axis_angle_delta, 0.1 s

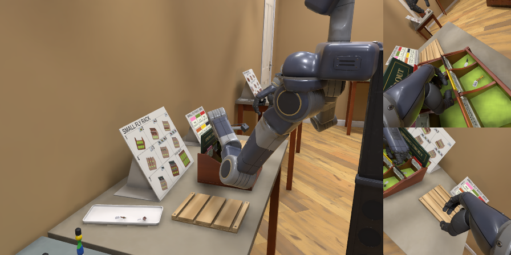R 416 -498 216, 0 1 -100, 91 42 0, 24, tips 15 27 124, 24 66 125, 7 66 125, -10 40 66, -21 39 59. L 440 -150 76, 0 0 -100, -18 98 0, 6, tips 18 -31 106, 18 -61 108, 7 -44 67, -10 -42 60, -22 -41 54. Base. Camera -115 1057 576, 50 -82 -26, -85 -52 0

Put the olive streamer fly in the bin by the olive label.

right position: 0.0 0.0 0.0; gripper: 2.4; thumb: 0.0 0.0 0.0; middle: 0.0 0.0 0.0; ring: 0.0 0.0 0.0; little: 0.0 0.0 0.0
left position: 0.0 0.0 0.3; gripper: 0.7; thumb: 0.0 0.0 0.0; index: 0.0 0.0 0.0; middle: 0.0 0.0 0.0; ring: 0.0 0.0 0.0; little: 0.0 0.0 0.0
base: 0.0 0.0 0.0
